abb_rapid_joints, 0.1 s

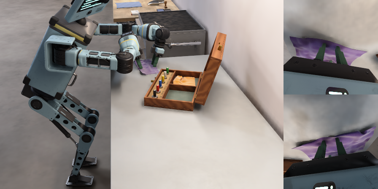R joints 114 11 -81 105 67 -95 77, 482 33 16, 29 7 -95, -24 97 0, 32. L joints 117 10 -80 59 97 -103 -116, 574 55 16, -29 -7 -95, 24 -97 0, 32. Torso joints 331. Base. Camera 520 -1849 794, -2 88 -47, 100 0 -4
T_ROB_R: MoveAbsJ [113.8,11.0,-81.2,104.5,66.9,-95.0,76.5], vmax, fine, tool0;
T_ROB_R: g_MoveTo 31.6;
T_ROB_L: MoveAbsJ [117.2,9.5,-79.7,58.6,96.5,-103.3,-115.6], vmax, fine, tool0;
T_ROB_L: g_MoveTo 31.8;
Set_torso [330.8];
Set_base [0.0,0.0,0.0];

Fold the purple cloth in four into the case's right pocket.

T_ROB_R: MoveAbsJ [113.5,11.0,-81.5,104.3,66.9,-94.8,76.4], vmax, fine, tool0;
T_ROB_R: g_MoveTo 31.7;
T_ROB_L: MoveAbsJ [116.8,9.5,-79.9,58.6,96.3,-103.0,-115.6], vmax, fine, tool0;
Set_base [0.1,-0.1,0.0];
